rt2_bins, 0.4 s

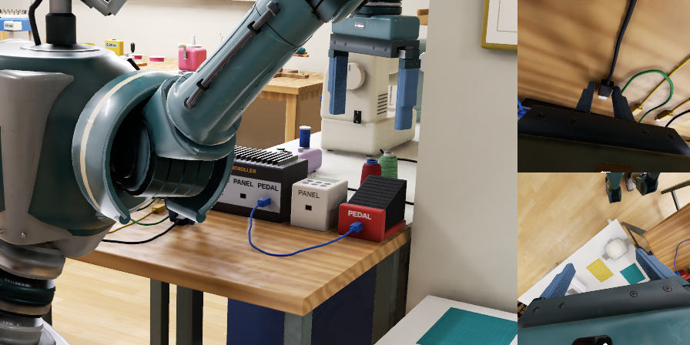R 324 -262 332, 0 0 -100, 0 100 0, 110. L 441 380 18, 29 18 -94, -52 86 0, 32. Base. Camera -414 -1045 501, 57 79 -23, 81 -58 3

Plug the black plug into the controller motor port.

0 128 128 128 128 128 128 0 128 128 128 128 128 128 255 128 128 128
